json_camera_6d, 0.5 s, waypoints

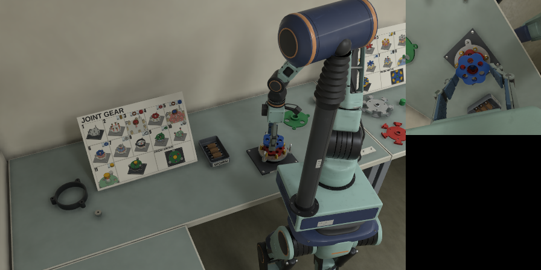R 278 14 1632, 2 73 68, -8 68 -73, 88. Base. Camera 1224, -2 -74 -67
{"arm": {"position": [0.278, 0.014, 1.632], "rotation": [0.996, 0.038, -0.077, -0.082, 0.677, -0.731], "gripper": 0.088}, "base": [0.000, 0.000, 0.000]}

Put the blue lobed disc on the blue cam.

{"arm": {"position": [0.278, 0.030, 1.645], "rotation": [0.997, 0.032, -0.070, -0.073, 0.678, -0.732], "gripper": 0.077}, "base": [0.000, 0.000, 0.000]}
